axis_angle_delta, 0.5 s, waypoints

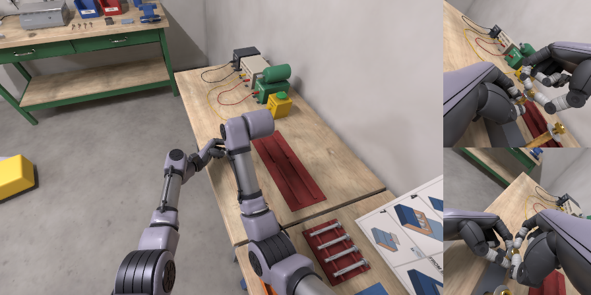R 662 -189 898, 0 1 -100, 100 3 0, 2, tips 15 33 108, 22 56 109, 5 44 67, -12 41 59, -27 38 54. L 658 -188 870, -25 -96 -16, -97 25 0, 0, tips 15 -41 124, 21 -54 124, 5 -56 124, -12 -43 55, -28 -40 51. Base. Head -16 52. Camera 233 -21 1457, 60 -17 -78, -27 -96 0

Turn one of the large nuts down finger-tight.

right position: -0.5 0.2 -0.2; rotation: 0.00 0.01 -1.00 62.0; gripper: 0.0; thumb: 0.2 0.7 -0.3; index: 0.0 -0.7 -0.4; middle: 0.0 0.1 -0.4; ring: 0.0 0.1 -0.3; little: 0.0 0.2 -0.2
left position: 0.1 0.4 0.0; rotation: 0.25 -0.55 0.79 0.2; thumb: 0.6 -3.1 -1.6; index: -0.1 1.3 -0.6; middle: 0.0 1.9 -1.1; ring: 0.0 0.0 0.0; little: 0.0 0.1 0.0
base: 0.0 0.0 0.0
